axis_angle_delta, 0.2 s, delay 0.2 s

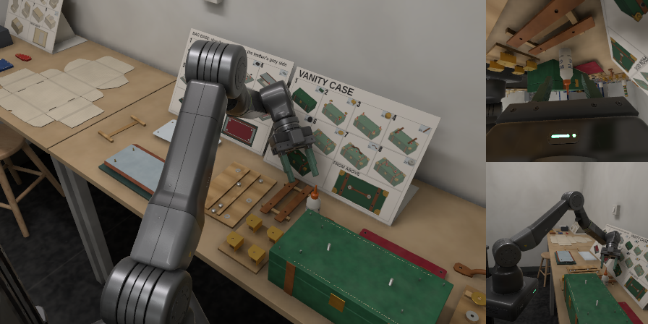R 546 227 103, -10 -78 -61, 99 -13 0, 58. Base. Camera 9 -428 834, 37 68 -64, 88 -48 0

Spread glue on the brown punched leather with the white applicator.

position: -0.4 -1.2 -0.9
base: 0.0 0.0 0.0
